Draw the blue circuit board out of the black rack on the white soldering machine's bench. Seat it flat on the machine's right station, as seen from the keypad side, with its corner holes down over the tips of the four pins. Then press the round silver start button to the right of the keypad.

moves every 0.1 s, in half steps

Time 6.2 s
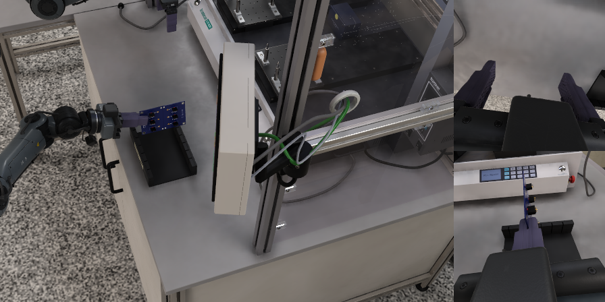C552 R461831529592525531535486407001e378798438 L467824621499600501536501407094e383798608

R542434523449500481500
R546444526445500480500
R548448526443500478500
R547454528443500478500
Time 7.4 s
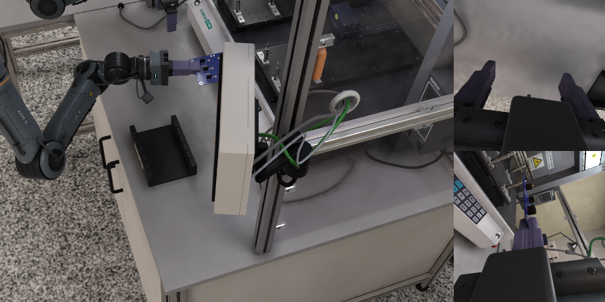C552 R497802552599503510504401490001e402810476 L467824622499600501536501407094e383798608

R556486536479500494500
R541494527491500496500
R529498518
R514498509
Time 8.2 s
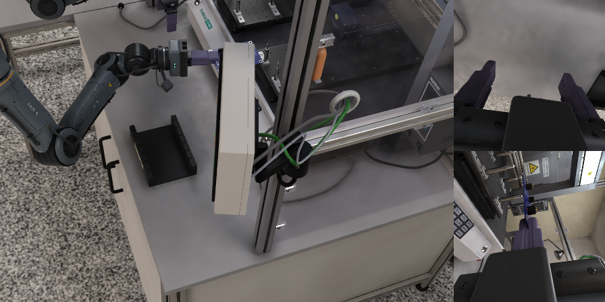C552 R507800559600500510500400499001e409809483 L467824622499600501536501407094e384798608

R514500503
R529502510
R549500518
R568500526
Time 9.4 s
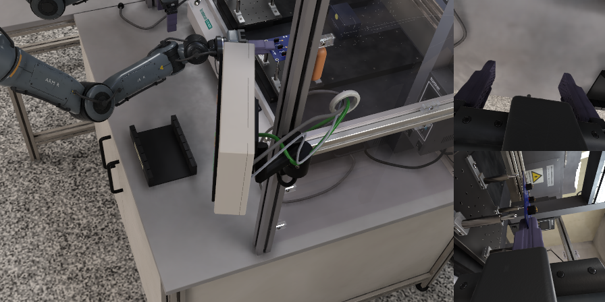C552 R547802573599501510501400500001e427796509 L467824622499600501536501407094e383798608

R511506504
R504502501
hold
hold
hold
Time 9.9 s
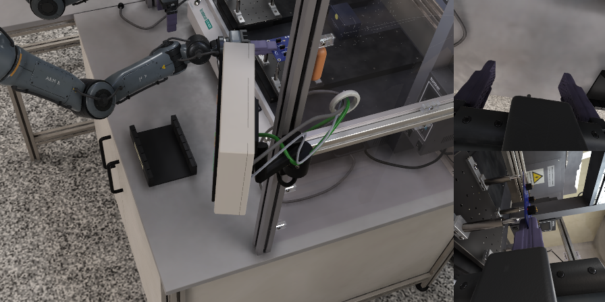C552 R548803574599501510501400500001e428795511 L467824622499600501536501407094e384798608

R498504502
R498508502500500498500
R500510502
R500510500
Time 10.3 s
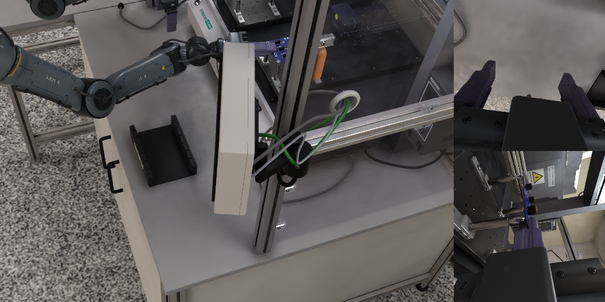C552 R548804574599500510500400500001e428795511 L467824622499600501536501407094e384798608

R500510500
R500512500
R500512500
R498512502
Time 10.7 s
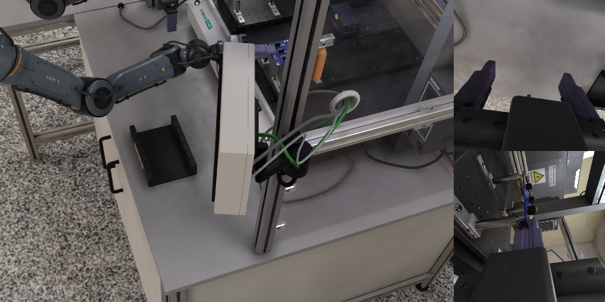C552 R548807574599500510500400500001e427795512 L467824622499600501536501407094e384798608

R500512502
R500512502
R500510502
R500506502
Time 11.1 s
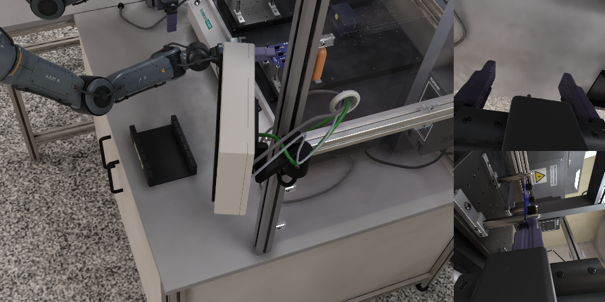C552 R548809574599500510500400500001e427795514 L467824621499600501536501407094e384798608

hold
hold
R498502502500500500515
hold
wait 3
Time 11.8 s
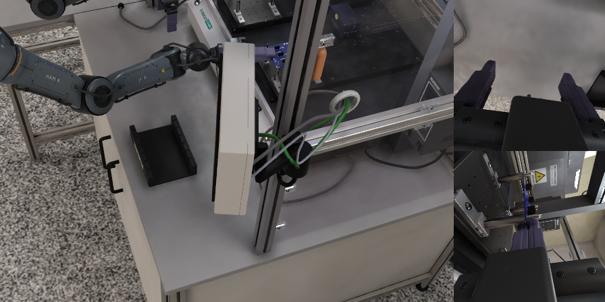C552 R548810574599500510500400500011e427795514 L467824622499600501536501407094e384798608

R500500500
R496498499
R482498496
R463502492
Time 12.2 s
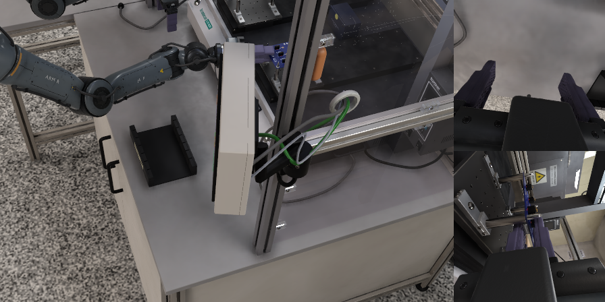C552 R546809574599500510500400500016e426796512 L467824622499600501536501407094e384798608

R443502488502500502500e478528457
R437504479507504506503
R447508458521512515500
R463516443536520524494
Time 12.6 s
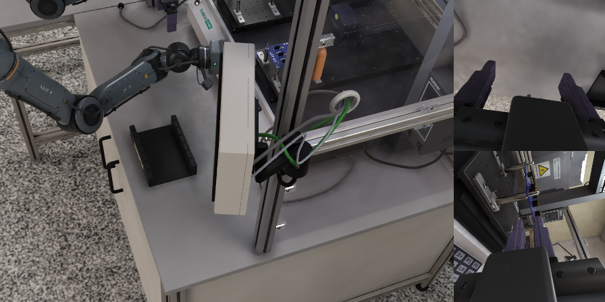C552 R533811569600506507506401492016e419803503 L467824622499600501536501407094e383798608

R477520434545524530500
R485522434548526533489
R491524435550528535500
R494526440550528535491
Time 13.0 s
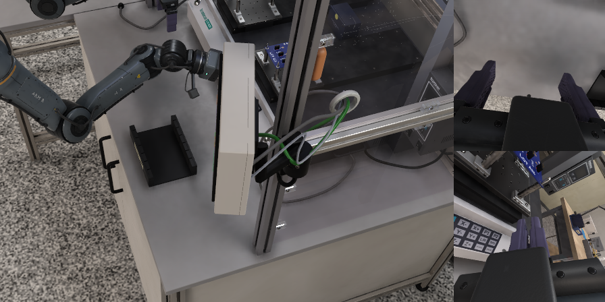C552 R530816554595530494524414455005e413807502 L467824622499600501536501407094e383798608

R498528440550528535500
R502530439548526535495
R506532442548526535500
R508534442548526535500
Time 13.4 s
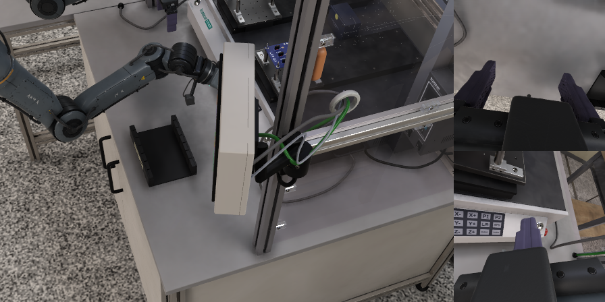C552 R530822540582557492531446422000e410808505 L467824622499600501536501407094e383798608

R513538446546524532500
R521544447541522529500
R529550451532518525500
R533550460523512517500
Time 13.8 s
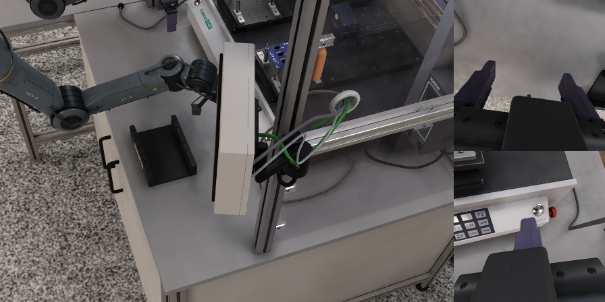C552 R535833528566575500524479405000e412805512 L467824622499600501536501407094e383798608

R532544474512506509500
R528538485
R522526492
R515516497
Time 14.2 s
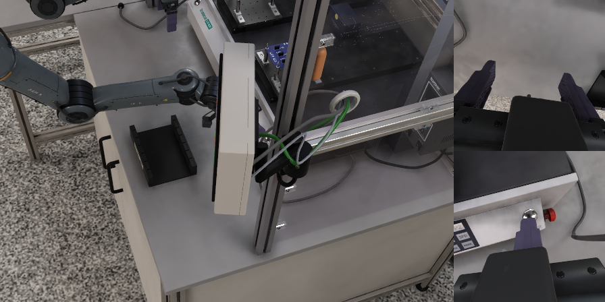C552 R541841524562578503522486404000e417802514 L467824622499600501536501407094e383798608

hold
hold
hold
R500502500
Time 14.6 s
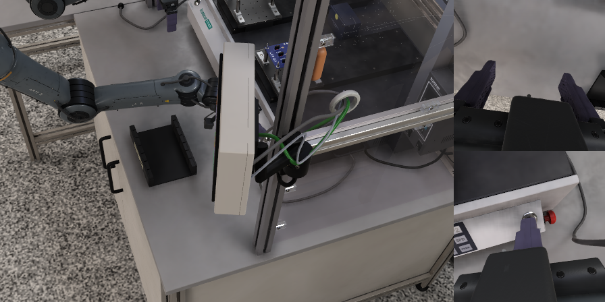C552 R542842524563578503522486404000e418801514 L467824622499600501536501407094e383798608

hold
hold
R504504499
R507506497
R507506495498500498500
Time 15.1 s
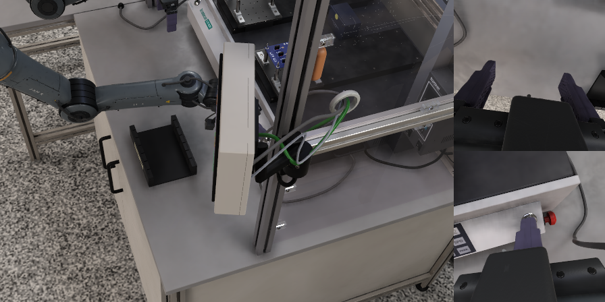C552 R543843524563578503523486404000e418801514 L467824622499600501536501407094e383798608

R509506498
R508510500
R508508502
R508506502
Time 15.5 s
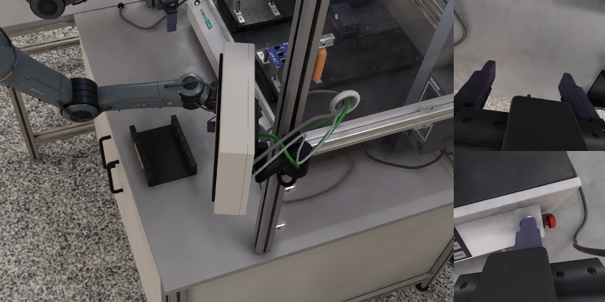C552 R544845524563577502522485404000e420800514 L467824622499600501536501407094e383798608

R508508500
R502498500
hold
R502500500
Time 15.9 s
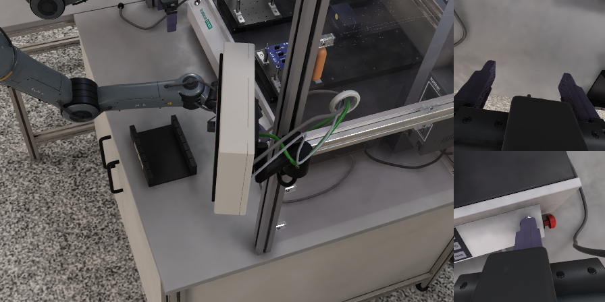C552 R545844524563577503522485404000e420800514 L467824622499600501536501407094e383798608

hold
hold
hold
R482478500500500500519
R459454500500500500540
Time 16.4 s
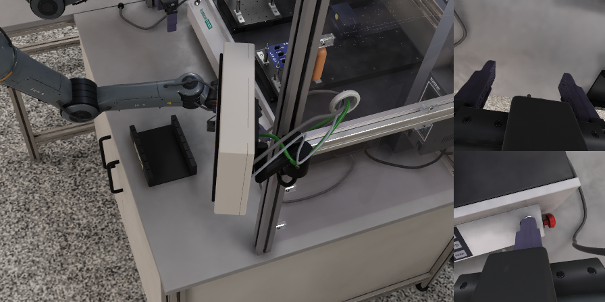C552 R543842524563577502522485404000e418801514 L467824622499600501536501407094e383798608

R439450500500500500540
R431456498500500500540
R435468499500500500540
R447478501500500502540
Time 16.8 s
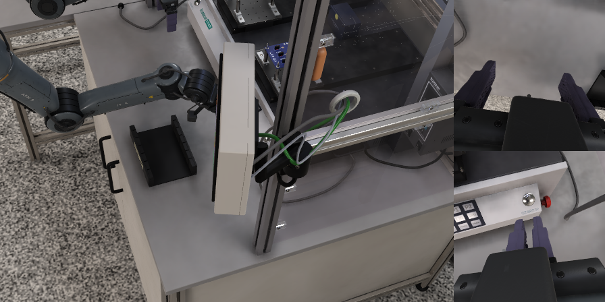C552 R529833523564577503522485404020e407808511 L467824622499600501536501407094e383798608

R469490502500500502540
R492498500500500500540
R500500498500500500540
R500500498500500500530
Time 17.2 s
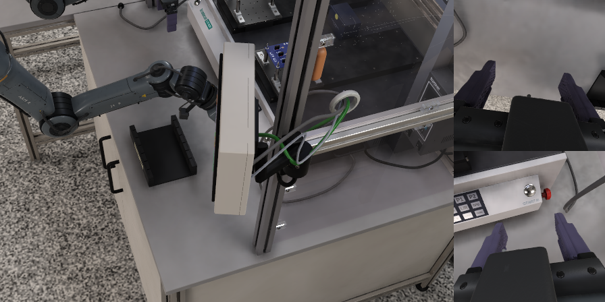C552 R525831524563577503522485404071e405810509 L467824622499600501536501407094e383798608

hold
hold
hold
hold
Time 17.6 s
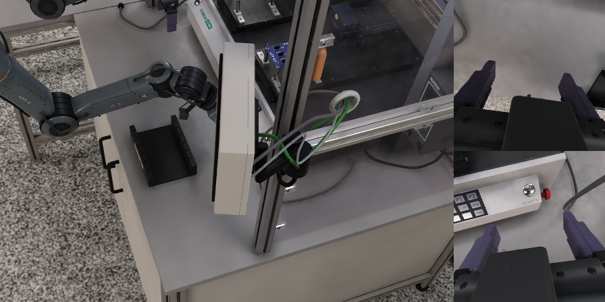C552 R525831523563577503522485404094e405810509 L467824622499600501536501407094e383798608

hold
hold
hold
hold
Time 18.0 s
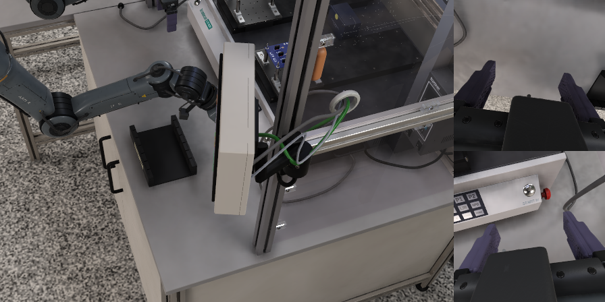C552 R525831523563577503522485404094e405810509 L467824622499600501536501407094e383798608

hold
hold
hold
hold
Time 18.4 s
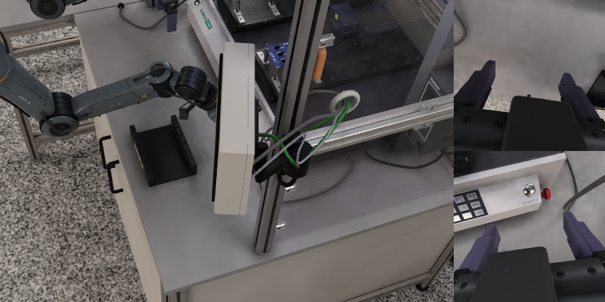C552 R525831523563577503522485404094e405810509 L467824622499600501536501407094e383798608

done
